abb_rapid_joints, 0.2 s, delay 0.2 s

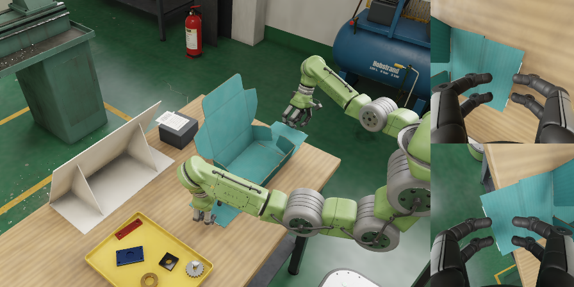R joints 15 13 54 35 69 -136 -37, 576 -256 31, -1 31 -95, 22 93 30, 30, tips 18 -23 130, 18 23 130, -18 23 130, -18 -23 131. L joints 19 12 55 37 70 -137 -37, 564 284 29, 0 -31 -95, -25 92 -30, 30, tips 19 23 130, 18 -23 130, -18 -23 131, -18 23 131. Torso joints 670. Base. Camera 74 871 1018, 47 -57 -67, -77 -63 0
T_ROB_R: MoveAbsJ [15.3,13.5,53.6,35.3,69.0,-136.0,-37.2], vmax, fine, tool0;
T_ROB_R: g_MoveTo 30.0;
T_ROB_R: Set_thumb [18.2,-22.9,130.2];
T_ROB_R: Set_index [18.4,23.1,130.3];
T_ROB_R: Set_middle [-18.4,23.0,130.5];
T_ROB_R: Set_ring [-18.4,-22.8,130.6];
T_ROB_L: MoveAbsJ [18.8,11.5,54.5,36.8,70.1,-137.5,-37.1], vmax, fine, tool0;
T_ROB_L: g_MoveTo 30.0;
T_ROB_L: Set_thumb [18.5,22.8,130.4];
T_ROB_L: Set_index [18.4,-23.3,130.4];
T_ROB_L: Set_middle [-18.4,-23.1,130.6];
T_ROB_L: Set_ring [-18.4,23.2,130.7];
Set_torso [670.5];
Set_base [0.0,0.0,0.0];

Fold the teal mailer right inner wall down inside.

T_ROB_R: MoveAbsJ [15.1,16.9,47.2,37.9,66.8,-134.2,-52.2], vmax, fine, tool0;
T_ROB_R: g_MoveTo 30.1;
T_ROB_R: Set_thumb [18.3,-22.3,129.8];
T_ROB_R: Set_index [18.4,22.4,130.5];
T_ROB_R: Set_middle [-18.4,22.6,130.5];
T_ROB_L: MoveAbsJ [18.4,15.4,47.6,39.2,67.9,-135.5,-52.4], vmax, fine, tool0;
T_ROB_L: Set_thumb [18.5,22.8,130.2];
T_ROB_L: Set_index [18.4,-23.3,130.3];
T_ROB_L: Set_middle [-18.4,-23.4,130.7];
T_ROB_L: Set_ring [-18.4,23.4,130.8];
Set_base [-0.1,0.0,0.0];
